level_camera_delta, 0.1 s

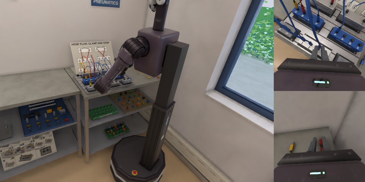R 92 726 1987, -44 57 69, 85 0 53, 20. L -105 673 1328, -51 82 26, 46 0 89, 11. Base. Camera 1612, 7 51 86, 99 -14 0

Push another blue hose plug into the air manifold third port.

R500500500 L499505497500500500489 B500500500
